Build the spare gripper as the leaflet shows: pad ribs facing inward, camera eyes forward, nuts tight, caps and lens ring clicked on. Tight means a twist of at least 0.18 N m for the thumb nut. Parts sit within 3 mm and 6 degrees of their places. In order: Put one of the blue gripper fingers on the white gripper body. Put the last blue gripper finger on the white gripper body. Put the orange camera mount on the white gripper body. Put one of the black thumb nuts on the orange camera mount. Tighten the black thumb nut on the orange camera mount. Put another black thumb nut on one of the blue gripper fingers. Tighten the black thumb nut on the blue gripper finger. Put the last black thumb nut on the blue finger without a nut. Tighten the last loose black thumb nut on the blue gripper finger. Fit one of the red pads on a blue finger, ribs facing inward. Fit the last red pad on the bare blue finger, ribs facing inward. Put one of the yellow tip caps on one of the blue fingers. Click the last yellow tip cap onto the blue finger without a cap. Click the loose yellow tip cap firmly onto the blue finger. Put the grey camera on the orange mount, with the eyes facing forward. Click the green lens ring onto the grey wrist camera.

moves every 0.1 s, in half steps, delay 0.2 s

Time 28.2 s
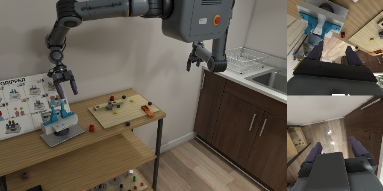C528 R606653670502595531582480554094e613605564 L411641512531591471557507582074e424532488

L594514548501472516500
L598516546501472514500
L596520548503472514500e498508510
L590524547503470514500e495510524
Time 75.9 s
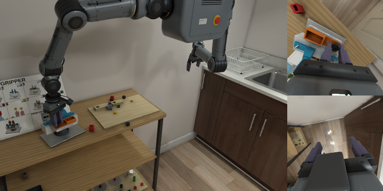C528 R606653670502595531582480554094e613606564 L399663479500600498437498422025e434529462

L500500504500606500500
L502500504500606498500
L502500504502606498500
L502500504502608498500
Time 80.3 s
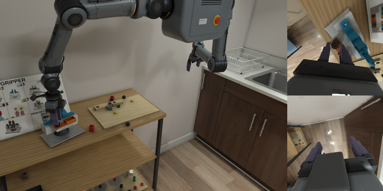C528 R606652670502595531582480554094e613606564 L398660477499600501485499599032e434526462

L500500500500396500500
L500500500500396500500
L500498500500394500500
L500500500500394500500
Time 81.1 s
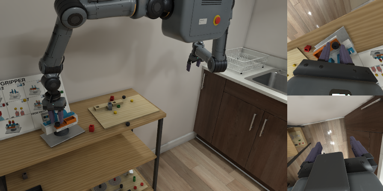C528 R606652670502595531582480554094e613606564 L399660479499600499401499484032e434526462

L500500500
L500500500500498500500
hold
hold
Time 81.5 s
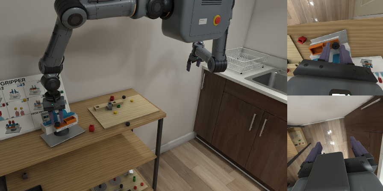C528 R606653670502595531582480554094e613606564 L399660479499600499405499468032e434526462

L498510500
L498518498498500500492
L498512500
hold
hold
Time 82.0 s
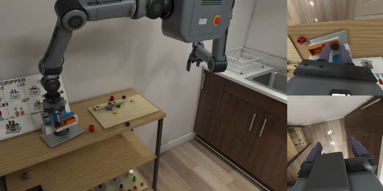C528 R606652670503595531582480554094e613606564 L399663479499600498405499468032e434529462

L500500498500500500492
hold
L498500498500506500492
L498500500500528500500
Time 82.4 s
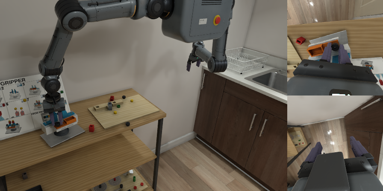C528 R606652670503595531582480554094e613606564 L399663479499600498405499468025e434529462

L498500500500554500500
L498500500500580500500
L500500500500598500500
L498500498500606500500
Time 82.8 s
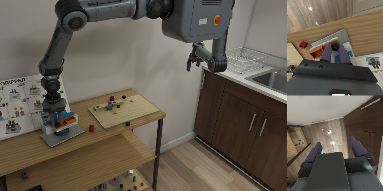C528 R606652670503595531582480554094e613606564 L399663479499600499400499497025e434529462

L498500500500608500500
L498500500500606500500
L498500500500606500500
L498500500500606500500
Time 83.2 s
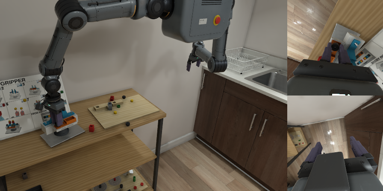C528 R606652670503595531582480554094e613606564 L399663478499600500437499578025e434529462

L498500500500606500500
L498500500500608500500
L498500500500608500500
L498498500500606500500
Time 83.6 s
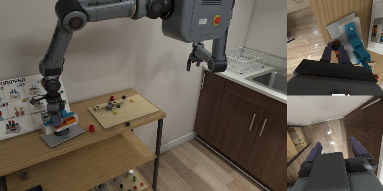C528 R606652670503595531582480554094e613606564 L398663477499600501504499600025e434529462

L498498500500606500500
L498498500500608500500
L500498500500604500500
L500500500500588500500
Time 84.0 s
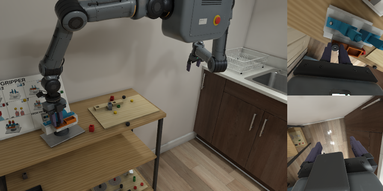C528 R606652670503595531582480554094e613606564 L397663478501600501582499557025e434529462

L500500500500570500500
L500500498500540500500
hold
hold
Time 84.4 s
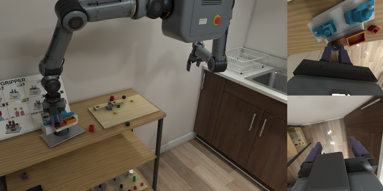C528 R606652670503595531582480554094e613606564 L397663478501600501599499511025e434529462

L498500500500500500514
L498500502498500500507
L498498502
L496490502
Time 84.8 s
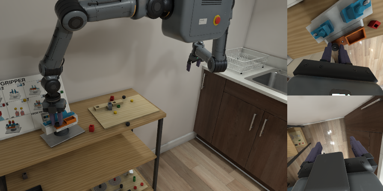C528 R606652670503595531582480554094e613606564 L397663478501600501600499509025e434529462

L498474500
L506464502500500500514
L522460507500496500500
L539462519502494500500
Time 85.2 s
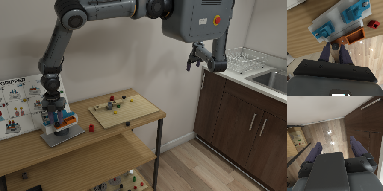C528 R606652670502595531582480554094e613606564 L397659478501600500600499509032e434524462

L561474528500492500500
L580488537500490498500
L588498543500488498500
L592504544500486500500
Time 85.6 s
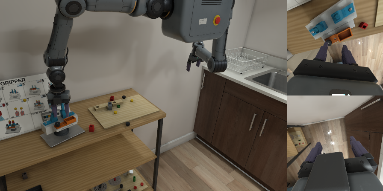C528 R606653670502595531582480554094e613606564 L407652483501600500599499514046e435514461

L594510544500486500500
L594514544500488500500
L590520545500488500500
L588526543500488500500
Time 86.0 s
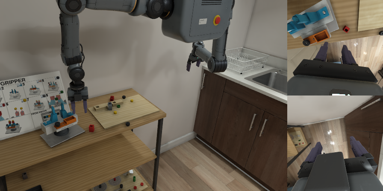C528 R606653670503595531582480554094e613606564 L428653493501600500597499524046e435516461

L588532543502488500500
L590536543502488500500
L588540543500488498500
L584542541500488498500
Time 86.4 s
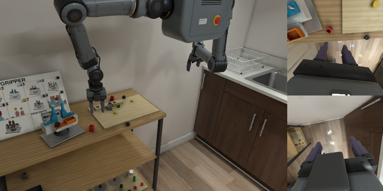C528 R606653670503595531582480554094e613606564 L450661504501600501594499534046e435529462

L582546539500488500500
L582550537500488500500
L575552535500490500500
L567550531500490500500
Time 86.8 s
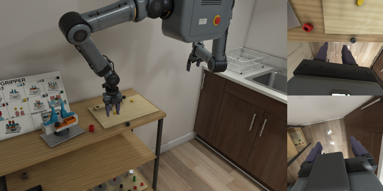C528 R606653670503595531582480554094e613606564 L467669511501600501591498542046e438549464

L553540526500492500500
L539526519500494500500
L520514509
L508506504
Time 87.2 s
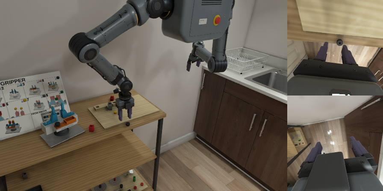C528 R606652670503595531582480554094e613606564 L481679518501600501588498548046e444564467

hold
hold
hold
L500510500
L500522500500502500500
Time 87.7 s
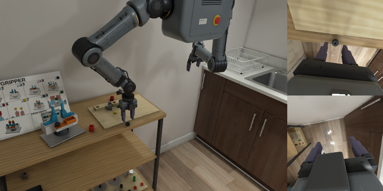C528 R606653670502595531582480554094e613606564 L483681519501600501587498549046e445565467

L502532500
L502536502500502500500
L500528502
L498516502
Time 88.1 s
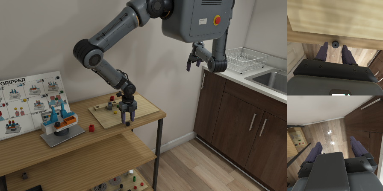C528 R606652670502595531582480554094e613606564 L483687519501600501588499548046e447569468

hold
hold
L500500500500500502460
L500500500500500502460
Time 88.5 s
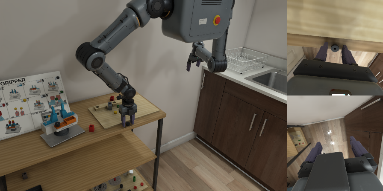C528 R606652670503595531582480554094e613606564 L483689519501600501588498547046e448570469

L500500498500500500460
hold
L500500500
L500500500500500500462
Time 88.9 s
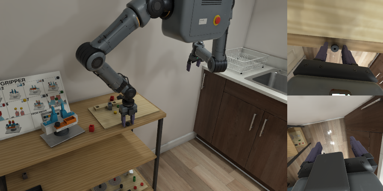C528 R606652670502595531582480554094e613606564 L483689519500600501588499547045e448570469

L500500500
hold
hold
hold
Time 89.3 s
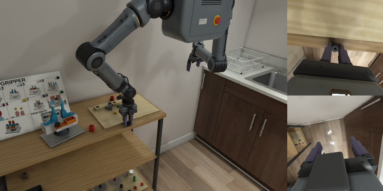C528 R606652670502595531582480554094e613606564 L483689519500600501588499547025e448570469

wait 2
L500494500
L500484500
L498468500
L498452500
L498438498500498500500
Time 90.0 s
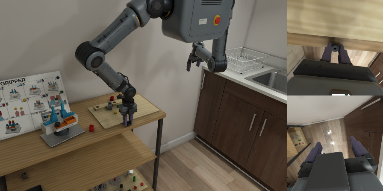C528 R606652670502595531582480554094e613606564 L483687519500600501588499547025e446568468

L498430492500492500500
L495432476500476498500
L488442458500460498500
L482456439500442500500
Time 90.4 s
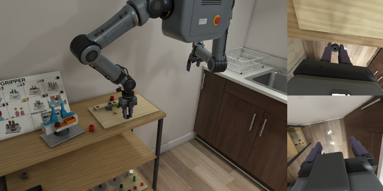C528 R606652670502595531582480554094e613606564 L482672518500600502585499552025e442557465

L477468427500426500500
L473472425500420500500
L467472429500418500500
L463474433500418500500
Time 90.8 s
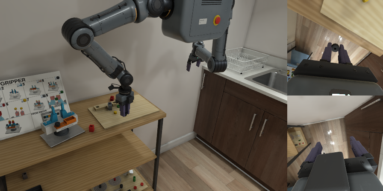C528 R606653670502595531582480554094e613606564 L478663503500600502551499586025e438539460

L462478437500418500500
L456478442500418500500
L452476446500418500500
L450478452500416500500
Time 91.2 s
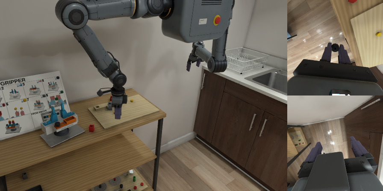C528 R606652670502595531582480554094e613606564 L470658488499600501489499599025e435522461

L448480456500416500500
L444478462498416500500e504454504
L441478468498416500500
L437480472500416500500
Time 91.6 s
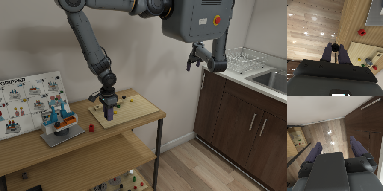C528 R606653670502595531582480554094e613606564 L458652477499600500426499567025e434510463

L435484479500418500500
L431484483500418500500
L427484487500416500500
L424486491500416500500
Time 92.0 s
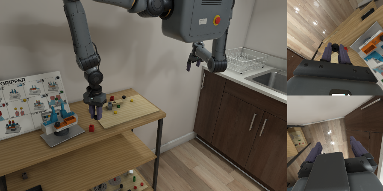C528 R606653670502595531582480554094e613606564 L445648473499600499401499517025e436503464

L420488497500416502500
L414490503500416502500
L410490508500416500500
L408490514500416500500
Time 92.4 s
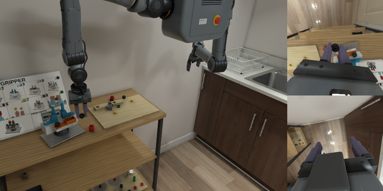C528 R606653670502595531582480554094e613606564 L425645473499600499416498446025e437501462

L405490520500416500500
L405492526500418500500
L403490526500420500500
L405494526498424500500
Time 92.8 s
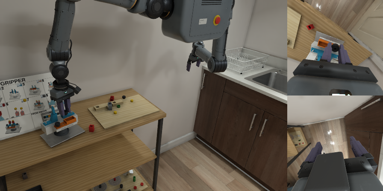C528 R606652670502595531582480554094e613606564 L406643476500600498458499409025e436507461

L411502527498432502500
L431520525500446502500
L453538516500462500500
L476550509500480500500
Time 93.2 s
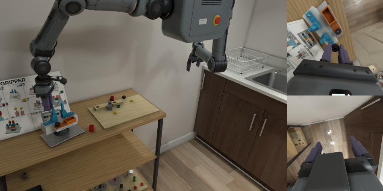C528 R606652670503595531582480554094e613606564 L385643483501600499512499401025e434521462

L492552506500494502500
L498544502
L500532500
L500520500
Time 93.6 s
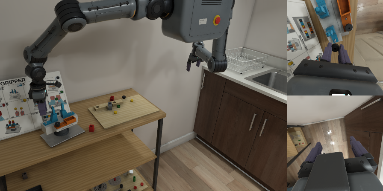C528 R606652670503595531582480554094e613606564 L381653484501600499525499403025e433534465

L500514500
L500510500
hold
L500502498
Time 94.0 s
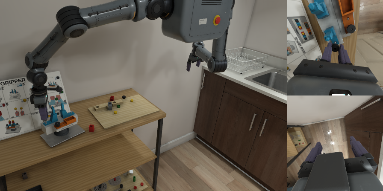C528 R606652670503595531582480554094e613606564 L381658484501600499525499403025e433537466

hold
L500500500
hold
L500500500500498500500
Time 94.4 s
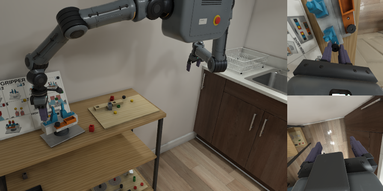C528 R606652670502595531582480554094e613606564 L380658484501600499525499403025e433537466

L500502500
L500504502
L500510502498500502500
L500514502
L502518500
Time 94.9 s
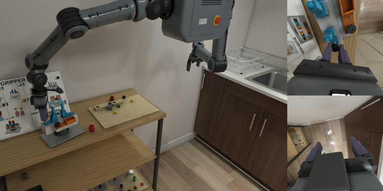C528 R606653670502595531582480554094e613606564 L380659484500600498526498403025e433538466

L500516498
L500516500
hold
L498502500
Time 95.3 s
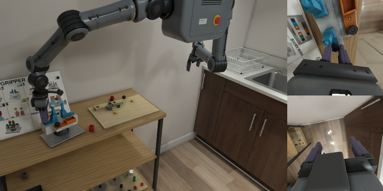C528 R606653670503595531582480554094e613606564 L381663484500600498526498403025e434541467

hold
hold
L498502500500528500500
L500502500498558500500
L500502500498582500500
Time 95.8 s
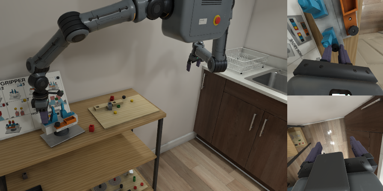C528 R606653670502595531582480554094e613606564 L381663484500600498511498401025e434541467

L500502500498598500500
L500502500498606500500
L500502500498608500500
L500502500496606500500
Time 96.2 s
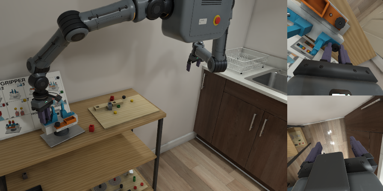C528 R606653670502595531582480554094e613606564 L381663484499600498449498414025e433540468

L500502500496606500500
L498502500498608500500
L498502500498608500500
L498502500498608500500
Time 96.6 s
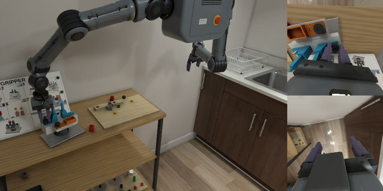C528 R606653670502595531582480554094e613606564 L382663484498600498402497478025e433540468

L500502500498606500500
L500502500498606500500
L500502500498606500500
L498502500498606500500
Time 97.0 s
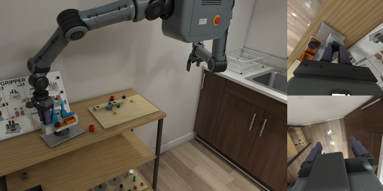C528 R606653670502595531582480554094e613606564 L382663483497600499418498557025e433539468

L498502500498608500500
L498502500498608500500
L498502500496606500500
L498502500496606500500
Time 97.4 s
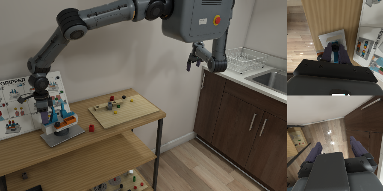C528 R606653670503595531582480554094e613606564 L381663482498600501496499600025e432539469

L498502500498608500500
L498502500498608500500
L498502500498606500500
L498502500498606500500
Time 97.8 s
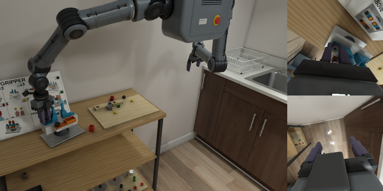C528 R606653670502595531582480554094e613606564 L381663483499600501563500578025e432539469

L498502500498608500500
L498500502496608500500
L498500502498604500500
L498500502498588500500
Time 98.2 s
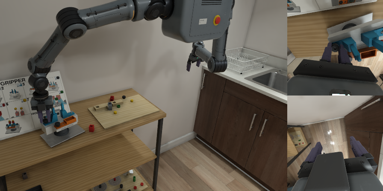C528 R606653670503595531582480554094e613606564 L380663483500600500600500507025e432538470

L500500502498568500515
L500500502500538498507
hold
hold
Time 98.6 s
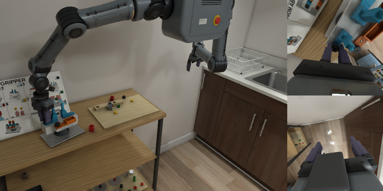C528 R606653670502595531582480554094e613606564 L380663484500600499590500457025e432538470

L500500500500500500500
L500500498
L500498498
L500492500
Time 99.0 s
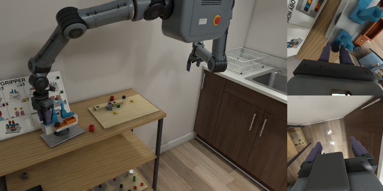C528 R606652670503595531582480554094e613606564 L380663484500600499590500457032e431538470

L500486500500494498500
L500486500502470498500
L500490500502442498500
L502496500500414498500
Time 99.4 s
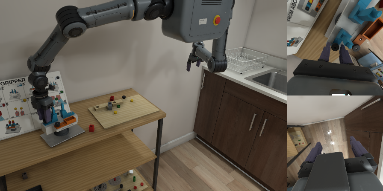C528 R606652670502595531582480554094e613606564 L380661484501600500594499466032e432537469

L500500502500394500500
L502500500500388500500
L502500500500386500500e498496502
L500500500500386502500
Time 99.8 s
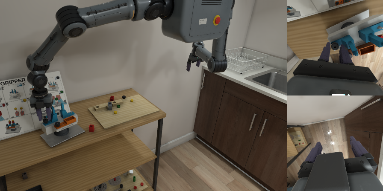C528 R606652670502595531582480554094e613606564 L380660483501600501592498540032e432537469

L498500502500386502500
L500502498500386500500
L500500500500386500500
L502500500500386500500
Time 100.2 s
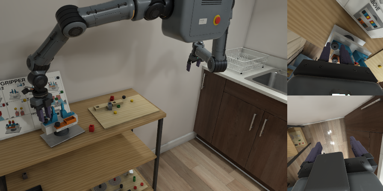C528 R606653670502595531582480554094e613606564 L381660483499600501527499596032e432537469

L500500500500386500500
L500500500500386500500
L500500502500386500500
L500500500500386500500
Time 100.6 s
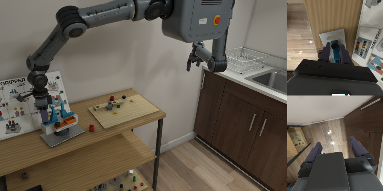C528 R606652670502595531582480554094e613606564 L382660483498600501443499582032e432537468

L500500500500386500500
L500500500500386500500
L500500500500386500500
L500500500500386500500
